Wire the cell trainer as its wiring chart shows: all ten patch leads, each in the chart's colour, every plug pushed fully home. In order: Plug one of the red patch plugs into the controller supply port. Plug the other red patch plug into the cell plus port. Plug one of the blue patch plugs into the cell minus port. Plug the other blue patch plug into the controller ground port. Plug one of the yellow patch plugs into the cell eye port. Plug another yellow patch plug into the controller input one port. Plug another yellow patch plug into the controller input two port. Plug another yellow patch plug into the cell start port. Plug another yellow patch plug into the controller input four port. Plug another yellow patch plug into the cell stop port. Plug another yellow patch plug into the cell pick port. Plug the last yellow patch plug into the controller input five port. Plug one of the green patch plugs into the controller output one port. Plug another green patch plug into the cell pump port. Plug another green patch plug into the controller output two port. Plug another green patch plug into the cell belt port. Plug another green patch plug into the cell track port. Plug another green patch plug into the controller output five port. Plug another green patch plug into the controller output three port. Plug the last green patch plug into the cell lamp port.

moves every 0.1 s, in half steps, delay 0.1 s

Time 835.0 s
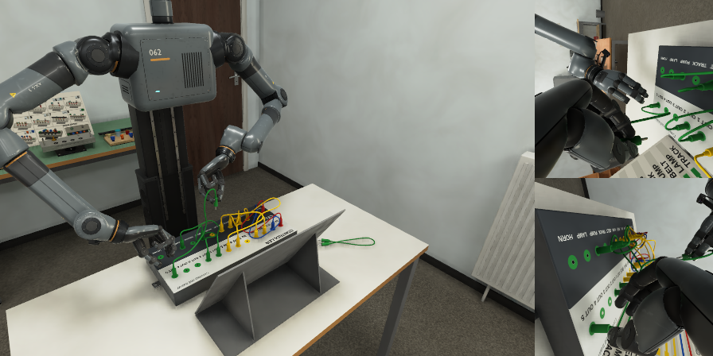C528 R426660430559576473555487582025t517526624i525567624m506567624r487540566e333559435 L461633469526570434594497535004t517465624i524445624m506444625r486457557e507582583

R493480500518522485500 L474508493511490497500
R493480500517522484500e482500522 L475508494510490499500
R491478499517522484500 L474510496510490499500
R490476496517522484500 L471512494508490498500
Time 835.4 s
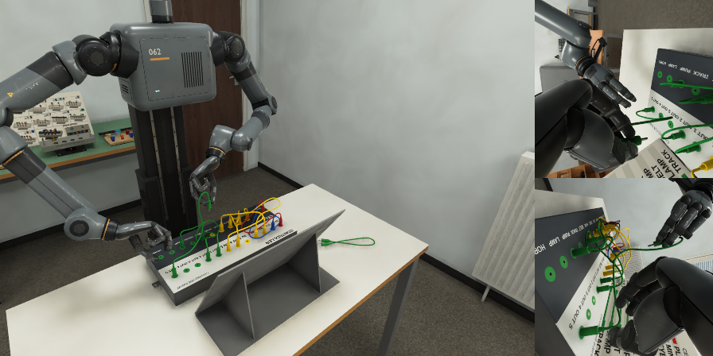C528 R424656430563573473565469569025t517526624i525567624m506567624r487540566e328559441 L455635468532575442591493541004t517465624i524445624m506444625r486457557e496589582

R490476496517522484500 L471516494506490499500
R490476496518522483500 L469522493503490499500
R492478498517522484500 L471526494500490500500e417520510
R494478499516520486500 L471528494500490500500e351518528
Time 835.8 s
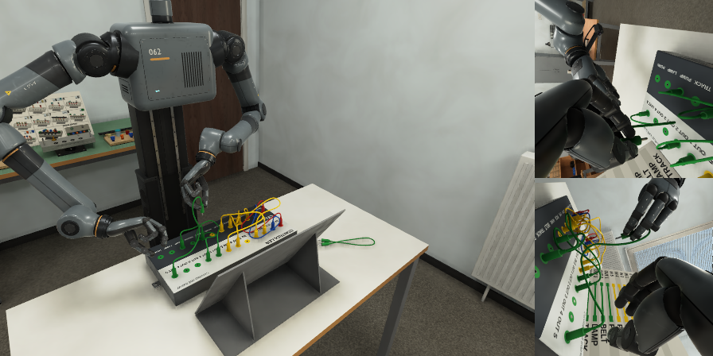C528 R422650429567569472571453553025t517526624i525567624m506567624r487540566e324559446 L449638466537577448588490547004t517465624i524445624m506444625r486457557e485594581

R493480500513516490500 L474530496500490500500e309500528
R493486500510512492500 L476532497500492500500e320482514
R494492499507510493500 L479536499499492497500e359472500
R499496497 L484538499499490497500e407476495
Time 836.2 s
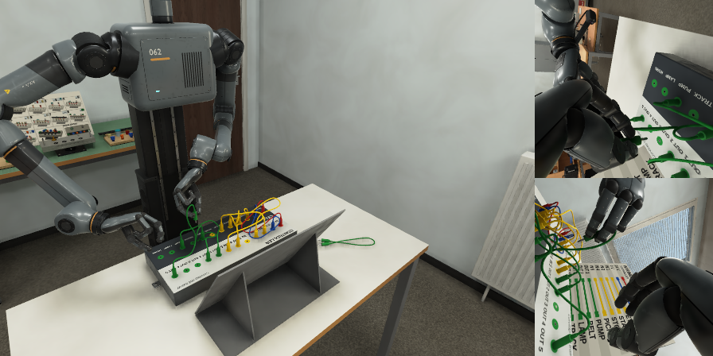C528 R421646429569567470572442538025t517526624i525567624m506567624r487540566e322558450 L443645465540577451584491553004t517465624i524445624m506444625r486457557e450595585

L488538500500492500500e450484493
L493538503
L495538509
L493538507
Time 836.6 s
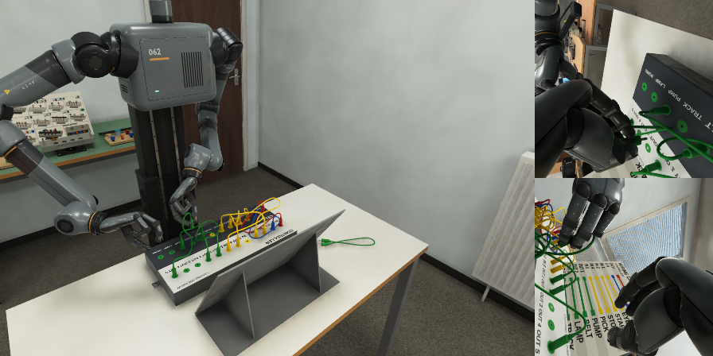C528 R421646429569566470572440535025t517526624i525567624m506567624r487540566e321559451 L440653465543577453581490558004t517465624i524445624m506444625r486457557e437592583

L491538506
L491534506
L494530506
L498524503
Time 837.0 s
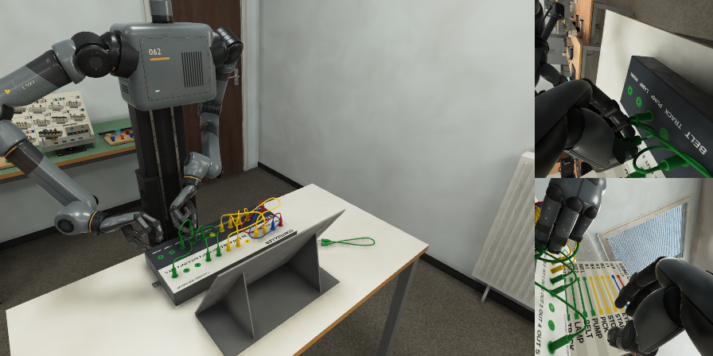C528 R421646429569566470572440535025t517526624i525567624m506567624r487540566e321559451 L439661467543577453581490558004t517465624i524445624m506445625r486457557e440593583

R500500500 L500516504
L499508502
L500504500
hold
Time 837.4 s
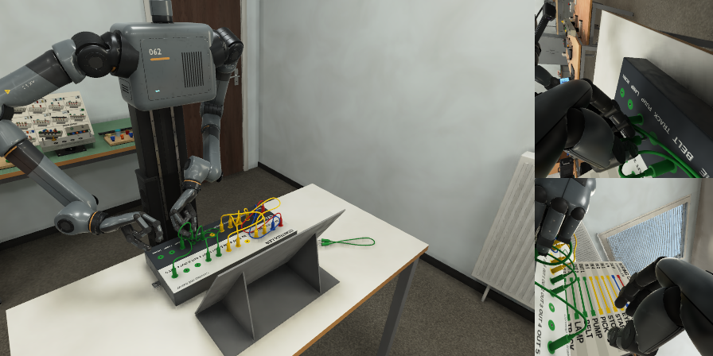C528 R421646429569566470572441536025t517526624i525567624m506567624r487540566e321559451 L438665468543577453581490558004t517465624i524445624m506445625r486457557e442593583

hold
L504504498504498500500
L504506498508498502500
L505506496510500504500
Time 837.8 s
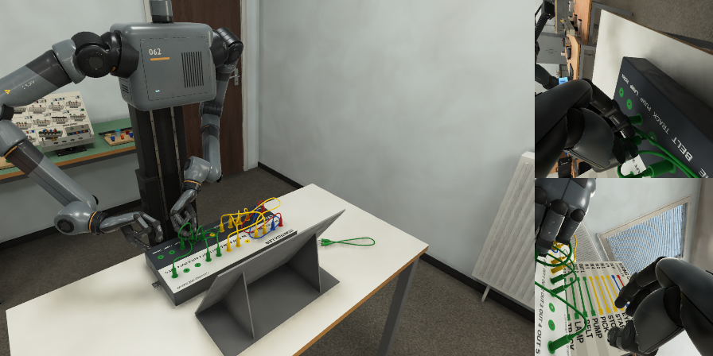C528 R421646429569566470572441536025t517526624i525567624m506567624r487540566e321559451 L438665468542578454581490558004t517465624i524445624m506445625r486457557e441593582

L505508496511500502500
hold
hold
hold
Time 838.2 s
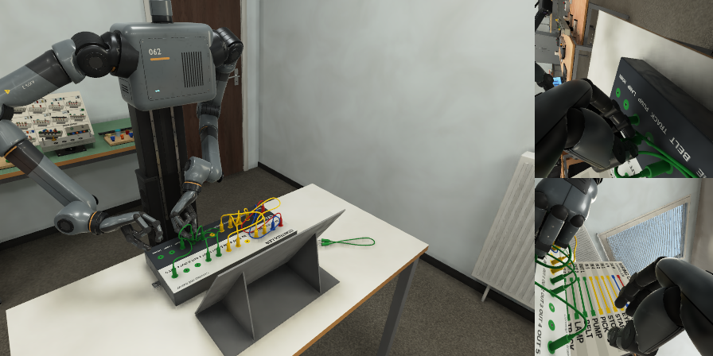C528 R420646429569566470572441536025t517526624i525567624m506567624r487540566e321559451 L438666467541581458581488557004t518465624i524445624m506445625r486457557e439594580

L504504498
L506504499
L506504499
L504506498
hold
L501504498
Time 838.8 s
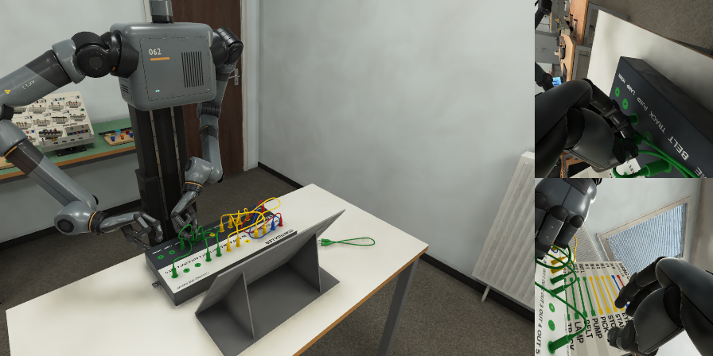C528 R420646429569566470572441536025t517526624i525567624m506567624r487540566e321559451 L439667468541581458581488557004t518465624i524445624m506445625r486457557e439594580

L501506498
L501508498
L504510498
L504510498
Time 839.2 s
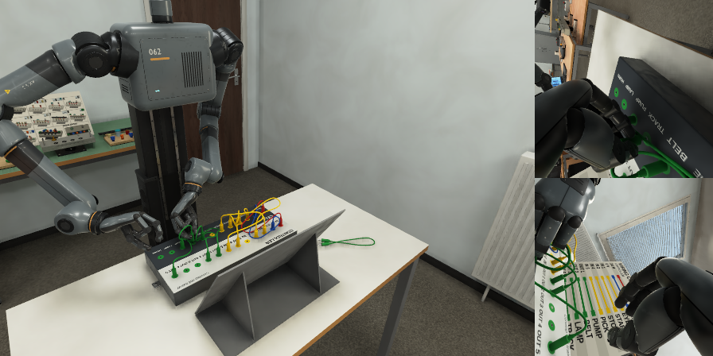C528 R420646429569566470572441536025t517526624i525567624m506567624r487540566e321559451 L439667467541581458581489557004t518465624i524445624m506445625r486457557e439594580

hold
hold
L503506499
hold
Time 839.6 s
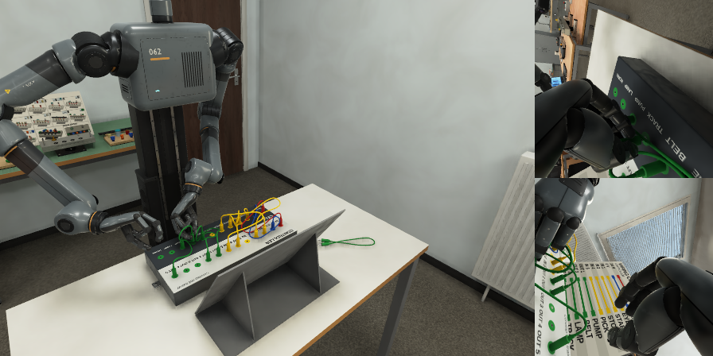C528 R420646429569566470572441536025t517526624i525567624m506567624r487540566e321559451 L439668467541581458581489557004t518466624i524445624m506445625r486457557e440594580

hold
hold
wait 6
L501502498
L501500498
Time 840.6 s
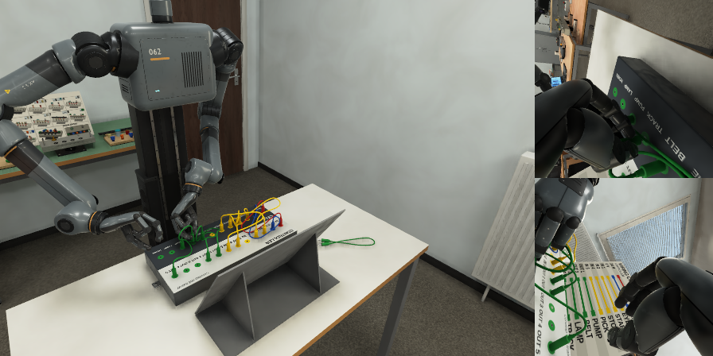C528 R420646429569566470572441536025t517526624i525567624m506567624r487540566e321559451 L439668468541581458581489557004t518465624i524445624m506445625r486457557e440594580

L502496497
L501494498
L498496503
L495498509
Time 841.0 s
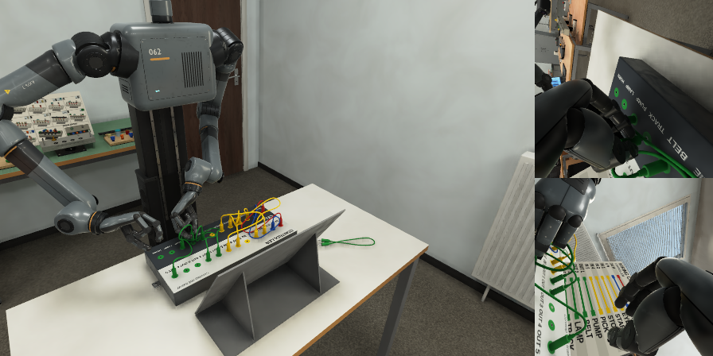C528 R420646429569566470572441536025t517526624i525567624m506567624r487540566e321559451 L439667468541581458581488557004t518465624i524445624m506445625r486457557e439594580

L491500511
L490500513
L490500513e502498513
L489500514
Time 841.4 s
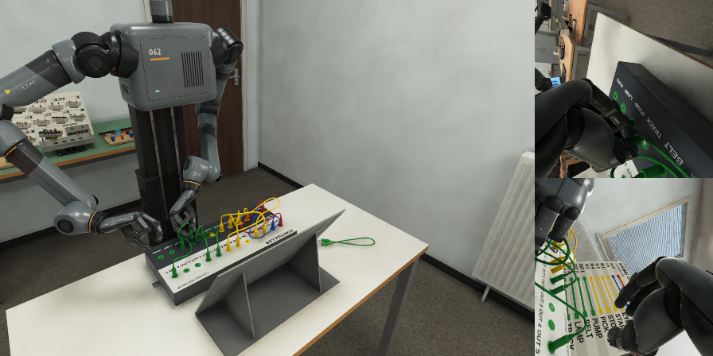C528 R421646429569566470572441535025t517526624i525567624m506567624r487540566e321559451 L437666470541581458581488557004t518465624i524445624m506445625r486457557e437592582

L490500513
L491498511
hold
hold
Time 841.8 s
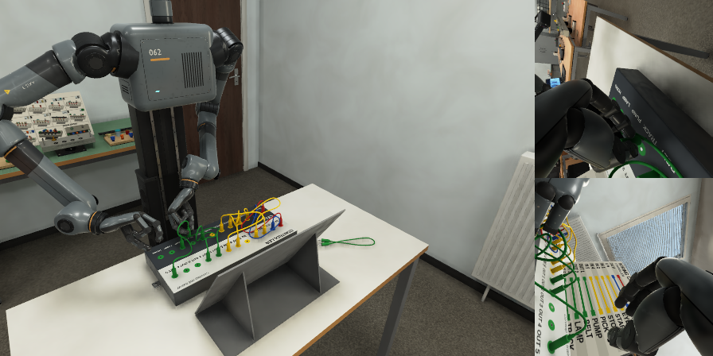C528 R421646429569566470572441535025t517526624i525567624m506567624r487540566e321559451 L435666473541581459581488557004t518465624i524445624m506445625r486457557e437592584

hold
L500494500
L500488500
L502482501499502502500
L504480498
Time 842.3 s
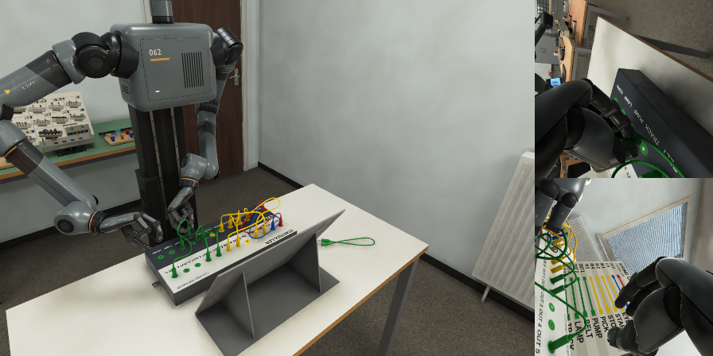C528 R421646429569566470572441535025t517526624i525567624m506567624r487540566e321559451 L435665473541581458581488557004t518465624i524445624m506445625r486457557e436591585

L506482490500498500500
L509486485500494500500e469492486
L510492483500494500500e465490481
L510498483500496500500
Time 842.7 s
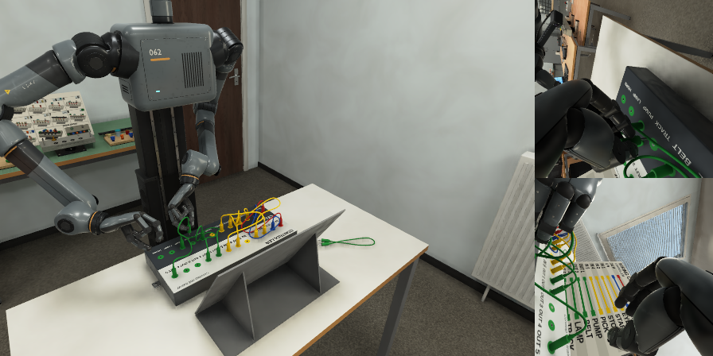C528 R421646429569566470572441536025t517526624i525567624m506567624r487540566e321559451 L436661471541581459580489558004t518465624i524445624m506445625r486457557e434590584

L509502485500496500500e482498480
L511508486500496500500
L508514491500496500500
L505516496500496500500
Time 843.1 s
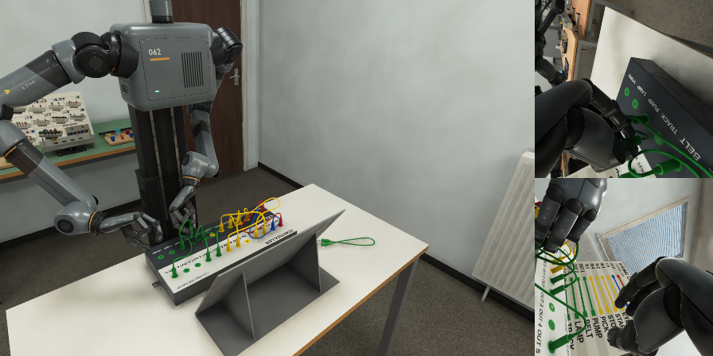C528 R420646429569566470572441535025t517526624i525567624m506567624r487540566e321559451 L438662467542581460579489561004t518465624i524445624m506445625r486457557e430590580

L499518502e513508498
L495516504
L497510505
L497506505
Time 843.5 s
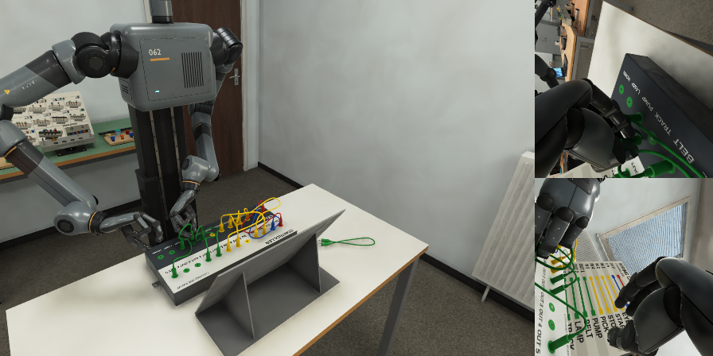C528 R420646429569566470572441535025t517526624i525567624m506567624r487540566e321559451 L438665467543581461577489562004t518465624i524445624m506445625r486457557e431591579

hold
hold
hold
L501502498
L504502498
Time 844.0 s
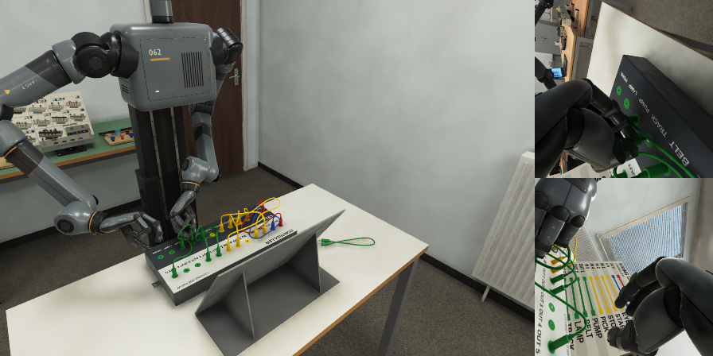C528 R420646429569566470572441535025t517526624i525567624m506567624r487540566e321559451 L438666468543581461578489562004t518465624i524445624m506445625r486457557e432591579

hold
L502502501
L502504501
hold
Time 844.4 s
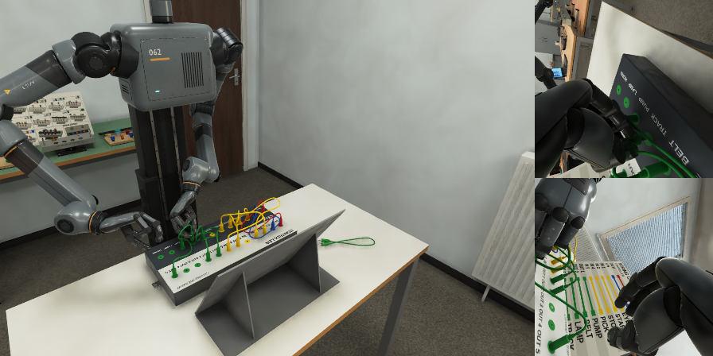C528 R420646429569566470572441535025t517526624i525567624m506567624r487540566e321559451 L438666468543581461578489562004t518465624i524445624m506445625r486457557e432591579

L502506501
hold
L500506500
L500508500
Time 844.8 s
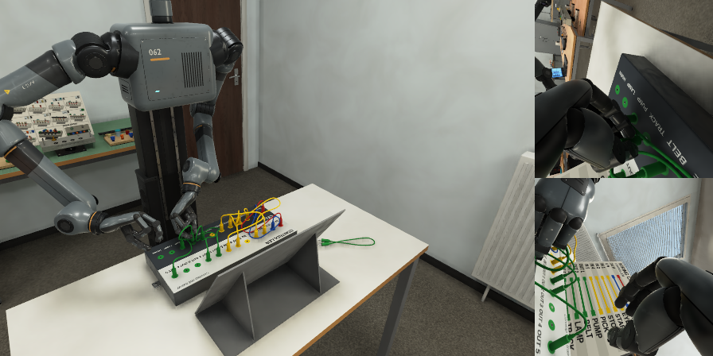C528 R420646429569566470572441536025t517526624i525567624m506567624r487540566e321559451 L439667468543581461578489562004t518465624i524445624m506445625r486457557e433591579

hold
hold
hold
L502504501501506498500
